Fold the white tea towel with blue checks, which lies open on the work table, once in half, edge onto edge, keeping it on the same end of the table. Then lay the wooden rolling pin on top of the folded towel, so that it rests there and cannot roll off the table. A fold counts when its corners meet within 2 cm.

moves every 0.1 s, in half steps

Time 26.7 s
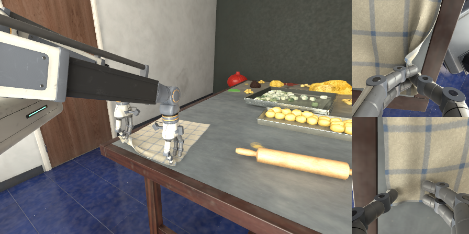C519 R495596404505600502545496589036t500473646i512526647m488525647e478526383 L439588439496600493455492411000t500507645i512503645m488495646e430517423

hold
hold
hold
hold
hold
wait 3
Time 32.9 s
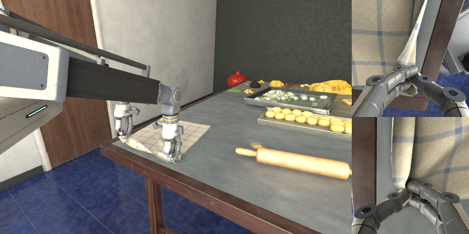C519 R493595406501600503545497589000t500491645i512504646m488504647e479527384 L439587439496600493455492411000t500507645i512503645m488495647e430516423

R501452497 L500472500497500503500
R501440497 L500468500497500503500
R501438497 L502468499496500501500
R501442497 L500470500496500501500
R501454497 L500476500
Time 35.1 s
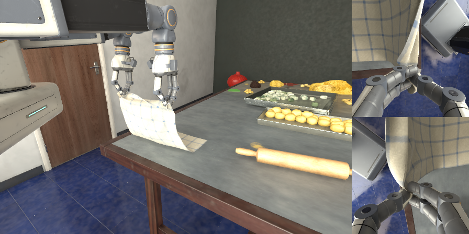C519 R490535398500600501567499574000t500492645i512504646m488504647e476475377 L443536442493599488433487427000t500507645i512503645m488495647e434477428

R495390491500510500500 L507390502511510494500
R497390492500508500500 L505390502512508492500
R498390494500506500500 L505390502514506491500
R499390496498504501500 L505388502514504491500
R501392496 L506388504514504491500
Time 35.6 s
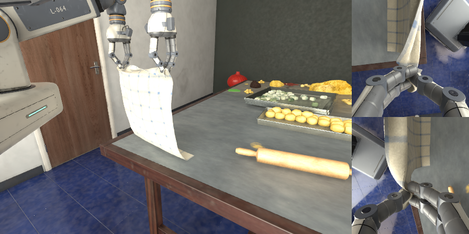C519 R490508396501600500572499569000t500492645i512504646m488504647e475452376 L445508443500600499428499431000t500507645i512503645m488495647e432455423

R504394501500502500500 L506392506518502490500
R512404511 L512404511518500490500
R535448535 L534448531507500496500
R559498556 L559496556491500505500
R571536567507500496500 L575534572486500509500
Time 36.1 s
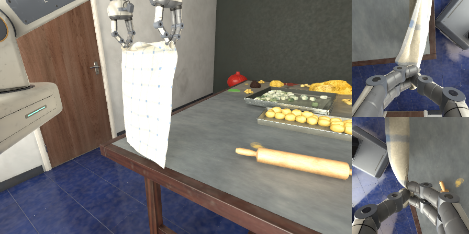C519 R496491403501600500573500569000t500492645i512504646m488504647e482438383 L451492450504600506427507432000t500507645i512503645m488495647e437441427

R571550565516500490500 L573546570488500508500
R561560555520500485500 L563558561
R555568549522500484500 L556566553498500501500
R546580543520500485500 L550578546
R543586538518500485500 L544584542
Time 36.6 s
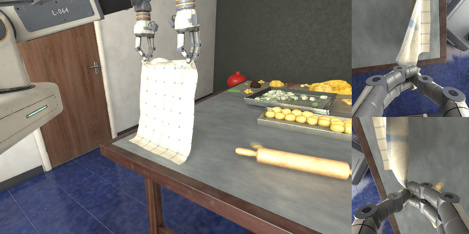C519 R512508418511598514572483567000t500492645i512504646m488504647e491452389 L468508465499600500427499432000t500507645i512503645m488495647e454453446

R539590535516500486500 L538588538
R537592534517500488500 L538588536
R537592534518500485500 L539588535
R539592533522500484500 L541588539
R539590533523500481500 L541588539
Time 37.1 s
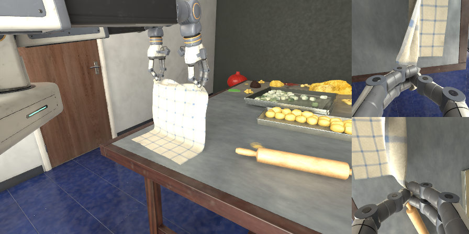C519 R523531428522594528569465563000t500492645i512504646m488504647e494475390 L478531475500600500427499432000t500507645i512503645m488495647e463471455

R539590533525500481500 L540588537
R533594529523500481500 L534590533
R524598519520500485500 L525594525
R506600504 L507598508
R489600487503500497500 L490598489
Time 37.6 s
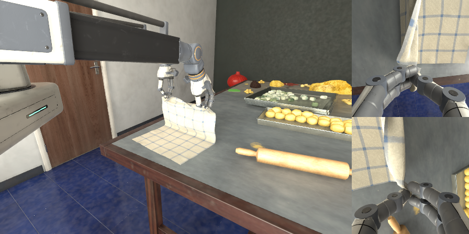C519 R531556435533584542563447556000t500492645i512504646m488504647e495501389 L486556483500600500427500432000t500507645i512503645m488495647e471492463

R471592470490500508500 L469590470
R456580458480500515500 L456578458
R450560452475500521500 L449560450
R449544450474500522500 L448544448
R453528455475500519500 L452528453
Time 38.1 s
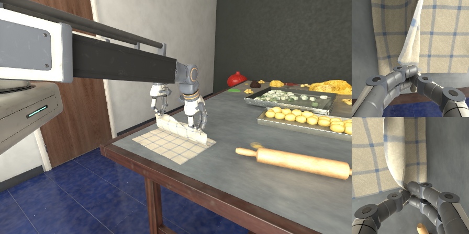C519 R520575425522593529569464563000t500492645i512504646m488504647e492512388 L476575473500600500427500432000t500507645i512503645m488495647e461508453

R459518461478500516500 L459518459
R471510470484500514500 L468510469
R480504479489500510500 L477504476
R488500489493500504500 L487500487
hold
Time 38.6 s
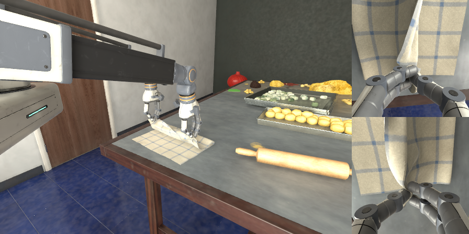C519 R513578418512598516572480567000t500492645i512504646m488504647e491513389 L469578466500600500427500432000t500507645i512503645m488495647e454510446

hold
hold
hold
R490498489495498504500 L485498488500498500500
R478500480492496507500 L471500476500496500500
R464506470488496508500 L456506464500496500500
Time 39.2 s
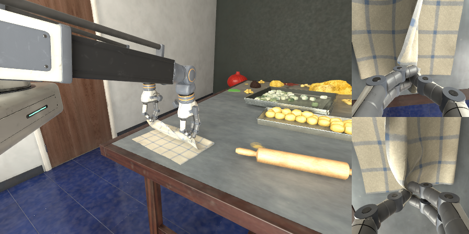C519 R511579417510599513571484568000t500492645i512504646m488504647e490513389 L466579464500600500428500431000t500507645i512503645m488495647e452510444

R459514466486496509500 L450514458500496500500
R458526464485496511500 L447526457500496500500
R463536466487496511500 L452536459500496500500
R471546472492498507500 L464546470
R478550480 L476550479
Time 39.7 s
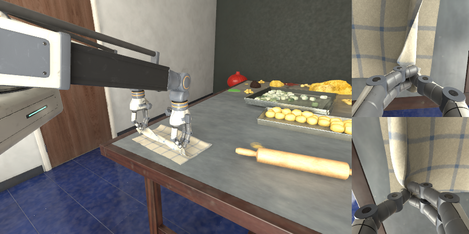C519 R502586409502600503570497572000t500492645i512504646m488504647e486519387 L454586455500600500430500429000t500507645i512503645m488495647e441516435

R490544491498500501500 L490544491
R499536498 L499534498
R506526504 L506524504
R506518504 L506518504
R505510502 L503508503
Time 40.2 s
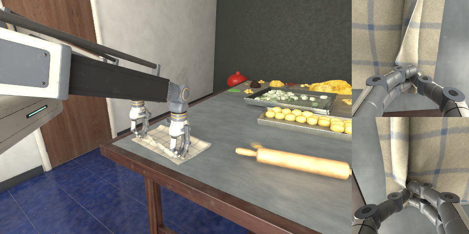C519 R501595408501600502570498572000t500492645i512504646m488504647e486527388 L454596455500600500430500429000t500507645i512503645m488495647e441524435

R502502499
hold
hold
hold
L499492498500504500500
L499488498500512500500
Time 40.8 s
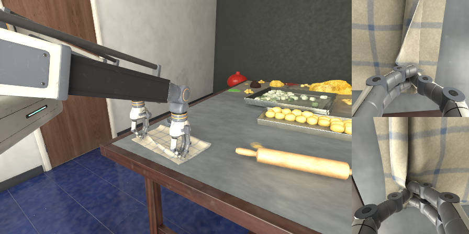C519 R501596409501600502570498572000t500492645i512504646m488504647e487527388 L454595455500600500429500430000t500507645i512503645m488495647e442524436

L499488498500524500500
L497490499500534500500
L497492497502540499500
L497492497502540499500
L499494496500540500500
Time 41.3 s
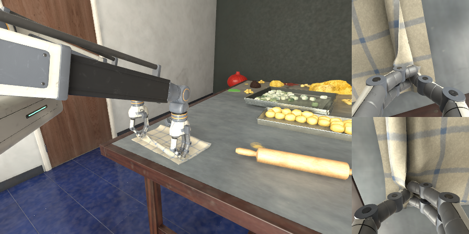C519 R501596409501600502570498572000t500492645i512504646m488504647e487527388 L454594454500600500411501455000t500507645i512503645m488495647e441522435

L499496498500540500500
L497500499500540500500
L497500497501538502500
L497502497501538502500
L499502498500538500500
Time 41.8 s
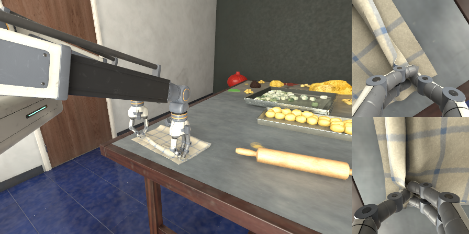C519 R501596409501600502570498572000t500492645i512504646m488504647e487527388 L453594454500600500401500488000t500507645i512503645m488495647e441522435

L497504499500534500500
L497504499500528500500
L499502498500516500500
hold
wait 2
Rt500507497i500495497m500495497 L497500499t500495497i500501499m500506497
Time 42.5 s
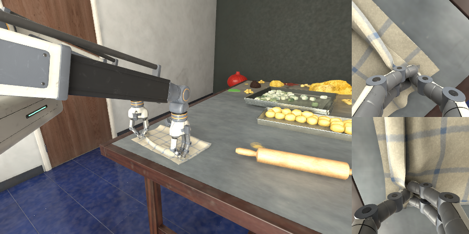C519 R501596409501600502570498572000t500492645i512504646m488504647e487527388 L453595454500600500400500504000t500507645i512503645m488495647e441523435

R499500496t500497499i500506499m500506499 L496504499t500503499i500491501m500497499
R496500495t500485500i500518500m500518500 L494504500t500512501i500483502m500487500
Rt500481501i500521500m500521500 L494500500t500515501i500483501m500484500
R497498497t500481502i500518501 L491498499t500515502i500482502m500486501
R497498497t500485501i500509500 L489498499i500486501m500492500
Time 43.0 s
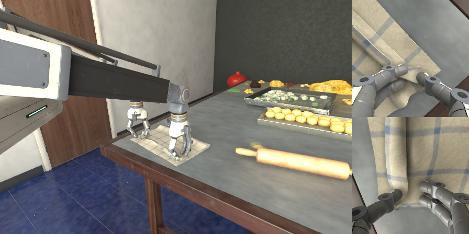C519 R501596408501600502570498572028t500477645i512523646m488522646e486527388 L452596454500600500400500504017t500519645i512487646m488482646e440524435

R496500495t500488500 L489498499t500507501i500488501m500497500
Rt500491500i500501500 L490498501i500490501
R498500494t500495501 L490498501t500506501
R498500494 L492498501
R498500494t500499501 L494498500t500500501i500500501m500502500
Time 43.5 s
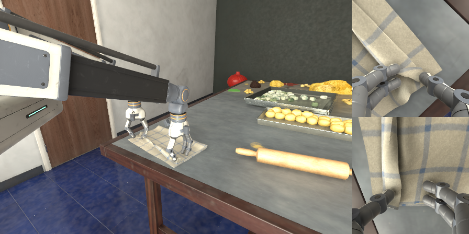C519 R500596408501600502570498571041t500468645i512526646m488526646e486527387 L450596455500600500400500504028t500523645i512476646m488479646e438524435

R498500494t500500501 Lt500494499i500505499m500504499
Rt500501501 L499498498t500488497i500510498m500507498
R499500496t500501501
Rt500501501 Lt500495499
Rt500501501 Lt500499500i500502500m500502500
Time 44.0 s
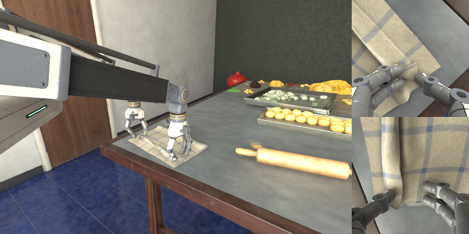C519 R500596407501600502570498571039t500470645i512526646m488526646e486527387 L449596455500600500400500504013t500514643i512483645m488484645e438524435

Rt500502501 Lt500502501m500500501
Li500499501
R500502500500500500500 Lt500503501m500499501
R500504500497500503500t500502500 Lt500502501
R502506499495500504500 Lt500502501
Li500499500
hold
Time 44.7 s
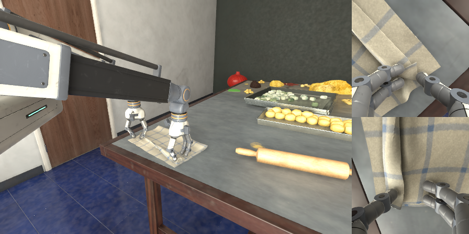C519 R500596407499600499570502571036t500473646i512526646m488526646e487527389 L449596455500600500400500504016t500517645i512483646m488484646e438524435

hold
R499504496t500492499i500508500m500509500
R496504495t500485499i500513500m500516500
R494504494503500497500t500483499m500517500
R493504492t500486500i500509500m500516500
R493502492503498497500t500492500i500506501m500512501
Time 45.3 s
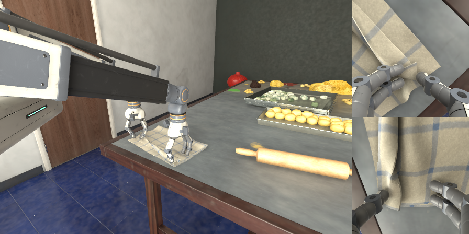C519 R499596406500600500570500571062t500458645i512537646m488538646e485527387 L449596455500600500400500504017t500517645i512482646m488484646e438524435

R496502493503498497500i500505500 Lm500499500
R496502493t500503500i500498500m500498500
R496502493t500512499i500490499m500488499
R496504493t500520498i500483498m500481498
R496502495t500522496i500483497m500481497
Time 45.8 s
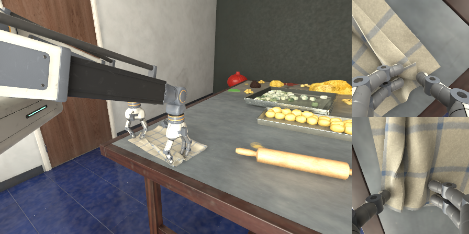C519 R498596405501600501570499572050t500466644i512532646m488535646e484527385 L449596455500600500400500504017t500517645i512482646m488483646e438524435

Rt500514498i500488498m500487499
Rt500506500i500493500m500492500
Rt500500502i500497501
Rt500498502m500498501
Rt500498502i500500501 Lt500501500
Rm500500501
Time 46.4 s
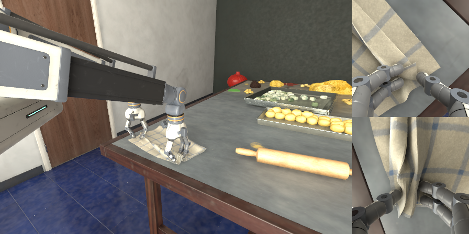C519 R498596405501600501569498572025t500479644i512520645m488522645e483527385 L449596455500600500400500504018t500518645i512482646m488483646e438524435

Rt500497501
R499490498t500497501i500501501m500501501 L499488498t500501501i500499501
R499472498t500496502i500503501m500502501 L499468498t500504501i500496501m500496501
R499452498t500496501i500505501m500503501 L499448498500496500500t500508501i500493501m500492501
R499438496t500497501m500503501 L499438496500490500500t500508500i500493500m500492500
R499438496 L499440496500480500500m500494500
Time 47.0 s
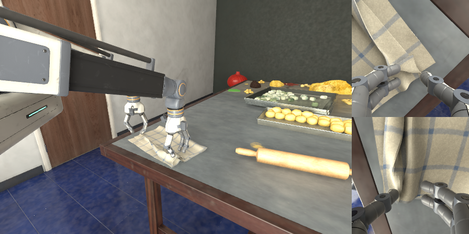C519 R498589405501600501569498572033t500474645i512524646m488524647e483521384 L449588455500600500400500501030t500524646i512476647m488477647e437517435

R499446496i500502500m500502500 L499450496500466500500
R501460496 L499462496500456500500
R500470494499500503500 L499470496500452500500
R500476494 L501476496500450500500
R500480494 L501482496500448500500
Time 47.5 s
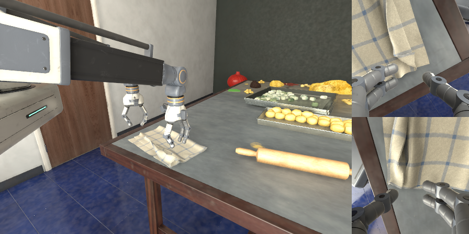C519 R498579404500600501569499572035t500473646i512526646m488526647e483512384 L449579454500600500406500465035t500527646i512474647m488474647e437510434

R500486494 L500488494500448500500
R500492494 L498490494500450500500
R500494494498500501500 L499494496500456500500
L499496498500466500500
L499496498500480500500
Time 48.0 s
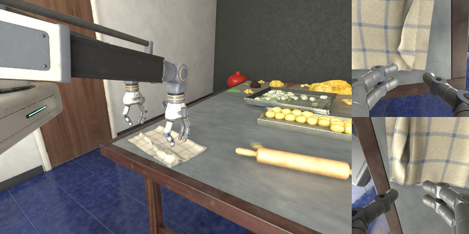C519 R498577403500600500569500572035t500473646i512526646m488526647e484511383 L449577454500600500428500431035t500527646i512474647m488474647e437509433

hold
L499498498502498499500
L499498498
hold
R499498498502502499500
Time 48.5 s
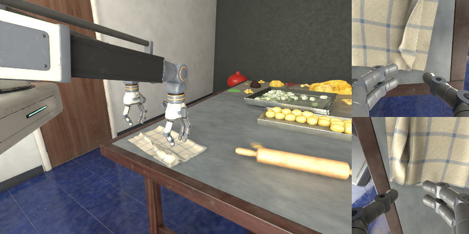C519 R498577403500600500569500572035t500473646i512526646m488526647e484511383 L449577454500600501430500428035t500527646i512474647m488474647e437508433

R496498508504510499500 L499498496
R492496520506520498500 L496498495500502500500
R486496534509532495500 L494498494
R485498543513542494500 L491498492501504502500
R483498550517548494500 L491498492
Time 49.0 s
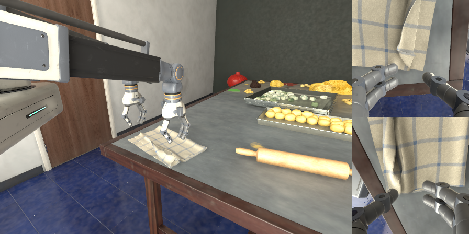C519 R496577410504600505583494556035t500473646i512526646m488526647e480511386 L448577453500600501429500429035t500527646i512474647m488474647e436509432

R483498555520550495500 L490500491503504501500
R481500557520552497500 L489502491503504501500
R481500557521552499500 L489504491503506501500
R481500555522552501500 L491506492
R481502555522550501500 L490508491501504502500
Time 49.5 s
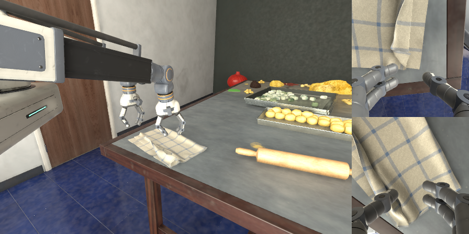C519 R492578424511598518598486512035t500473646i512526646m488526647e473512392 L446579451499600502427501432035t500527646i512474647m488474647e434509429

R481504555524550502500 L490510491501504502500
R483510555524548502500 L491516492501506502500
R486526545520542504500 L492530494
R489546535516532503500 L494546494502502499500
R492562520510518503500 L496552495
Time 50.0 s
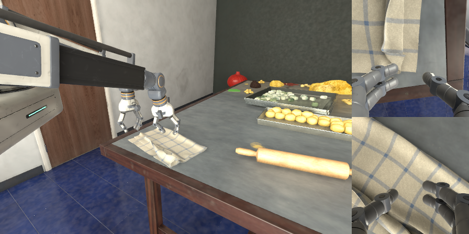C519 R489584437518594529596490473035t500473646i512526646m488526647e467520398 L444586450498600503424500435035t500527646i512474647m488474647e433515428

R498566505504506501500 L499550496
R499556498 L499542498
R499540496 L500534500
R499518498 L499518498
hold
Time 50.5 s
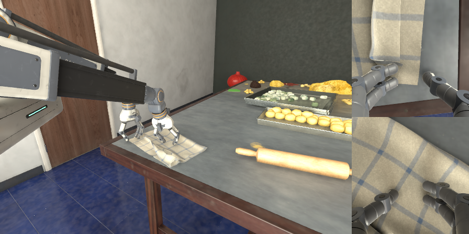C519 R488596439519593531595491470035t500474645i512526646m488526647e466530399 L444596450498600503424501435035t500527646i512474646m488474647e433523429

hold
Rt500499500
Rt500498500
hold
Rt500498501 L500500500
L498500501500508500500
L494500502501518502500
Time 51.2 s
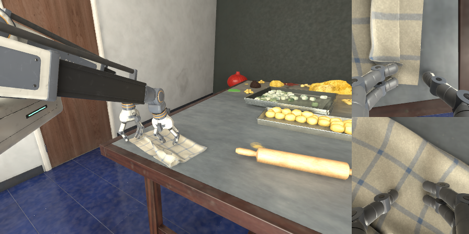C519 R488596439519593531595491470035t500473645i512526646m488526646e466530399 L443596450498600503422501437035t500527646i512474646m488474647e433523429

L489500504501530502500
Rt500498501 L486500507500540500500
L486500509500544500500
L486500509500546500500i500501501
L489502510501546502500m500499500
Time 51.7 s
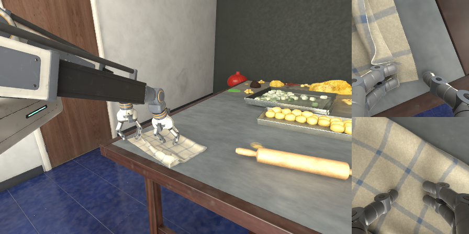C519 R488596439519593531595491470035t500473645i512526646m488526646e466530398 L441596452500600504405501468036t500527646i512472647m488474647e430523430

Rt500497501 L489502510501548502500i500502500
R499504498 L489502510501548502500
L488502508501546502500i500503500
L490502508501546502500i500503500
L490502508501546502500
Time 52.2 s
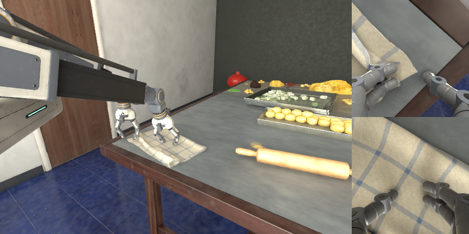C519 R488596439519593531595491470035t500473645i512526646m488526646e467530398 L438596454501600504400501508036t500527646i512472647m488474646e428523431

L491502510501548502500i500504499
L492502507501548502500
L494502506499546503500
L496500506501544502500i500504500
Rt500496501 L496500506500542500500
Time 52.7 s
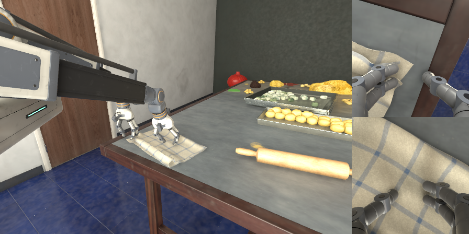C519 R488596439519593531595491470035t500473645i512526646m488526646e467530398 L437596456502600504411500546035t500527646i512475646m488474646e427524434

L495500504500538500500
L496502501501528502500i500502500m500500501
L498500501501516502500
Li500502500
L498502501i500501500
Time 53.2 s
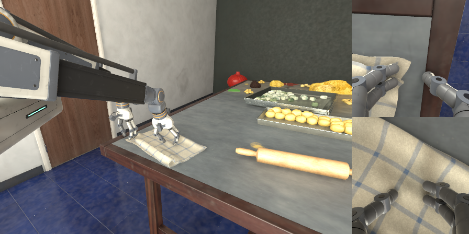C519 R488596439519593531595491470036t500473645i512526646m488526646e467530398 L437596457503600503420501560035t500527646i512476647m488474647e426524435

hold
L497500499
L497492499i500500499
L497482499i500499500
L500470500
L500464500
L499472498i500499500m500500499
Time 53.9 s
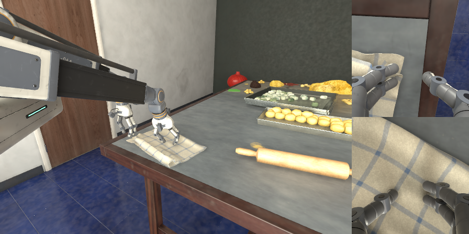C519 R488596439519593531595491470036t500473645i512526646m488526646e467530398 L437591457502600503420500560035t500527646i512475647m488474647e426520434

hold
hold
hold
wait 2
Rt500496501 L502500493497500503500
L504500488493500504500
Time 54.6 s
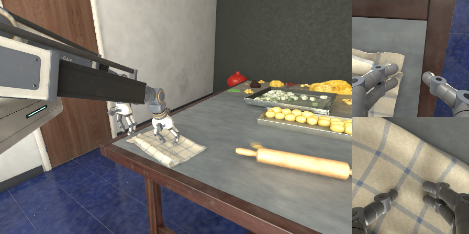C519 R488596439519593531595491470036t500473645i512526646m488526646e467530398 L436590456502600502420500560036t500527646i512474647m488474646e426519434

L507502483490500508500
L506504481488500508500
L506514481490500508500
L503522484492500507500
L501524491495500504500
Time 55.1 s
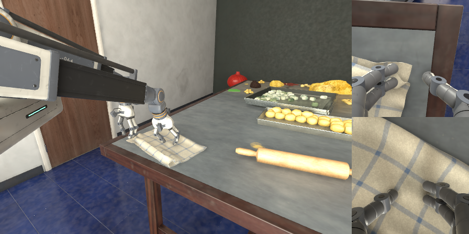C519 R489596439519593531595491470036t500473645i512526646m488526646e467530398 L438593452495600494420500560036t500527646i512474647m488474646e430522435

L501520496
L499512498
L497504499
L494500500m500500501
Rt500496502 L490500501
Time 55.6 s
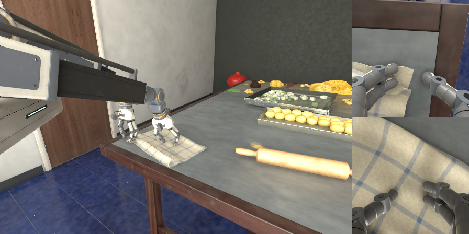C519 R489596439519593531595491470036t500473645i512526646m488526646e467530398 L437596452495600493420500560036t500527646i512474647m488474646e430524436

L488500502
L485500501
L485500501
Rt500495501 L485500501m500502500
L485500501
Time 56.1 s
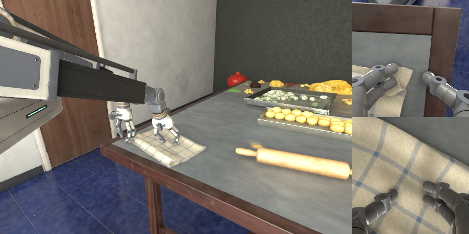C519 R488596438519593531595491470036t500473646i512526646m488526646e467530398 L434596452495600493420501560036t500527646i512474647m488472647e428524436

L484502501
L484502501m500503500
Rt500496500 L484500501
L484500501
L484502501m500504500
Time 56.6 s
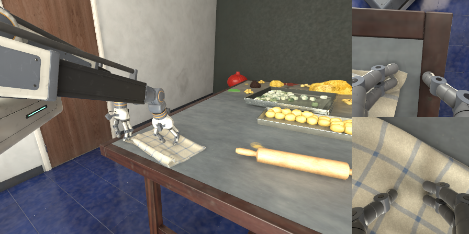C519 R489596439519593531595491470036t500472645i512526646m488526646e467530398 L431596452495600493420501560036t500527646i512474647m488473647e425524436

L485502501
L487502500
Lm500505500
L494502500
Rt500498501
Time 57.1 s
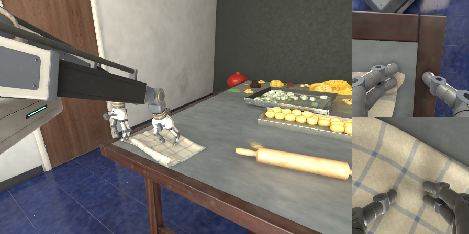C519 R488596439519593531595491470037t500472645i512526646m488526646e467530398 L429596453496600493420501560036t500527646i512474647m488473647e423524436

Rt500503499i500497499m500497499
Rt500507499i500494499m500494499
Rt500508498i500494499
Lm500505499
Rt500504500m500497500
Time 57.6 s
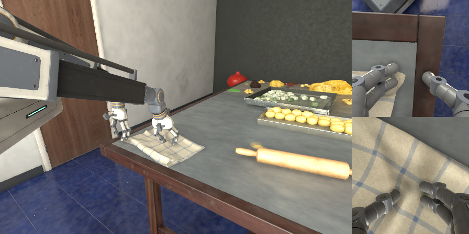C519 R488596439519593531595491470026t500477644i512520646m488521645e466531399 L429596453496600493420501560035t500527646i512474647m488474647e423524436

Rt500501500m500499500
Rt500500501 Lm500504500
Rt500499501i500501501m500500501 L497500499
Rm500501501 L497494499
L497486499m500503500
L500468500m500501500
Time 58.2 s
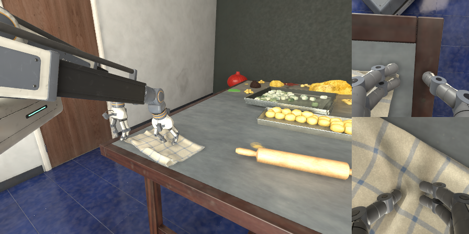C519 R488596439519593531595491470025t500478645i512521646m488521646e466530399 L428595453495600493420500560034t500527646i512474647m488478646e423523436

Rm500500501 L500448500m500497500
L499438498
L499436498m500497500
L501452497
L501476497
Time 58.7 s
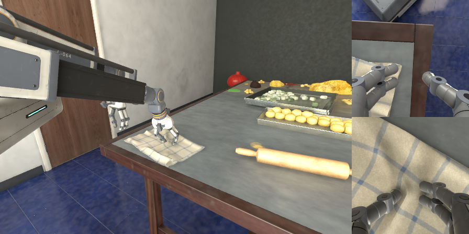C519 R488596439519593531595490470025t500478645i512521646m488520646e466530399 L429582453495600493420500560035t500527646i512474647m488474646e423512435

L499494498
hold
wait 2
R501484497
R501462496
R502442493499496498500
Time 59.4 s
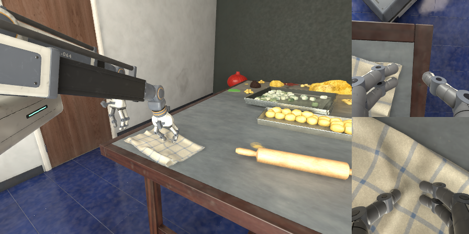C519 R489592438519593530595490470026t500477645i512521646m488521647e466528398 L428582453495600493420500560035t500527646i512474647m488474646e423512435

R501436485496490499500t500496500i500505500m500505500
R505444471489480498500
R509454457484470497500
R510466448482464498500
R511472446480460498500m500501500
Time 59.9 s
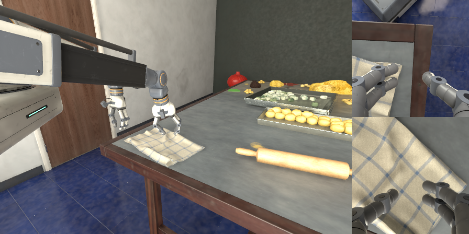C519 R490580429515596524599486493035t500474645i512526646m488525647e469516394 L428582453495600493420500560035t500527646i512474647m488474646e423512435

R511480446480458498500
R512484443481458500500
R512486441481456500500
R511488439482454502500
R511490439480452503500
